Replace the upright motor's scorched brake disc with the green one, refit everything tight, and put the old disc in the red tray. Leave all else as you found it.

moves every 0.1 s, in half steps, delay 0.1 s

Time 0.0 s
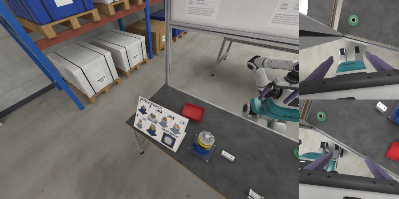C548 R688677385500600500404500529128e682645451 L763693359500600500404500529128e827660341

hold
R498506498
R495516495e486510497
R490532490e471522492
R485546484e467524493
R485544484
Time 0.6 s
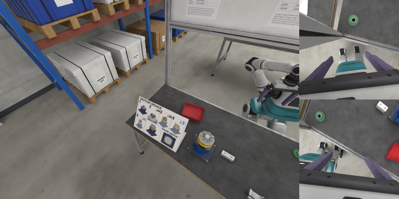C548 R686683383500600500404500529128e677649450 L763693359500600500404500529128e827660341

R488532489
R493518492
R498508498
hold
R500500500
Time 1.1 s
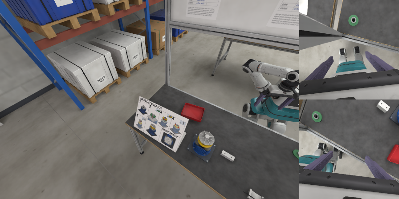C548 R684688382500600500404500529128e675650450 L763693359500600500404500529128e827660341

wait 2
R498500500498502500500
R496500501495506497500
R493500503493510494500
R491498502491516492500
R490500500488520491500e492516527
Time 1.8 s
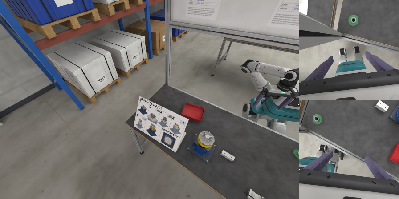C548 R683688382503600496406504535128e673653453 L763693359500600500404500529128e827660341

R488500499484522488500e491522535
R485500501483524486500e486530536
R484502499481528482500e482538535
R487502495480530477500e482542537
R490500492479530475500e480548535
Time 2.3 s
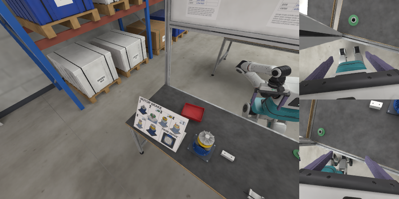C548 R680688382513597480417521552128e670660461 L763693359500600500404500529128e827660341

R490500488480530471500e477554532
R494500482478530467500e476560528
R499498477479530465500e475566523
R505496475482528461500e473568513
R511492468483524457500e471572502
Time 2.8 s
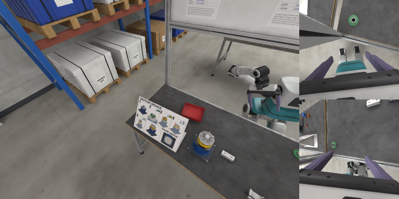C548 R678688377532582452450557565128e662679469 L763693359500600500404500529128e827660341

R519488461483520453500
R527482459486516452500e473568482
R538474457490512453500e473564472
R549468453492508451500e474556460
R563470454498500451500e473552445
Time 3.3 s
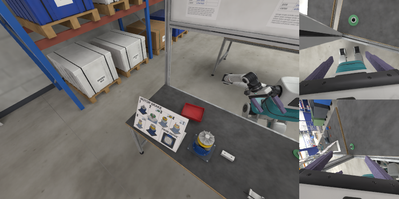C548 R686683366554555436492579561128e655698463 L763693359500600500404500529128e827660341

R584484463511486449500e473554425
R598504472521472458500e475544405 Le502498500
R605520477525462471500e481530396
R595534477517460496500e492512396 Le500498502
R553564471498464526500e498494414 Le498500502
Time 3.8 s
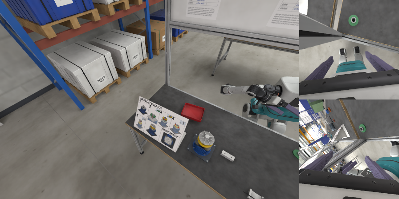C548 R710683357582539459505568573128e649707438 L763693359500600500404500529128e827660341

R519582469484466546500e503482431 Le500502500
R504586470483464552500e507476438
R498580473484464554500e510466443
R492574478487464552500e511464449
R483564482489466551500e514458452
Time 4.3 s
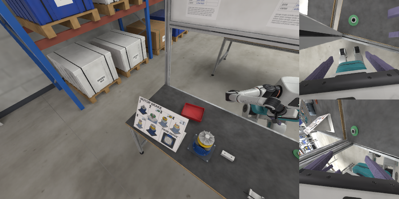C548 R715705349569569479451566558128e651700420 L763694359500600500404500529128e827660341

R477556485493466550500e514456462
R470546487496468548500e518454463
R465536491496470546500e519454467
R460528494499474543500e518460475
R460518494500478539500e519458478
